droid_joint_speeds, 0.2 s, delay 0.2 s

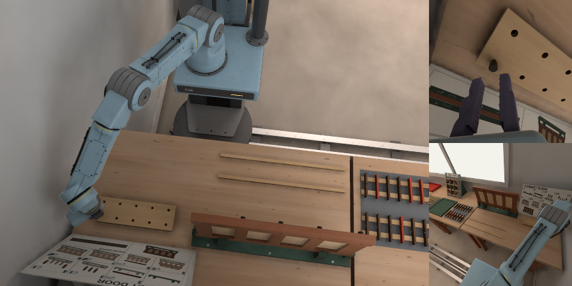R joints 22 65 -1 57 -18 68 -88, 686 -260 68, -1 0 -100, -72 69 0, 21. Torso joints 591. Base. Camera 940 180 1287, -40 -8 -91, -14 99 -2

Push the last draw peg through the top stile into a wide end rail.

[0.00, 0.06, -0.01, -0.04, 0.00, 0.01, 0.02, 0.70, -0.001, 0.000, 0.000, 0.00]
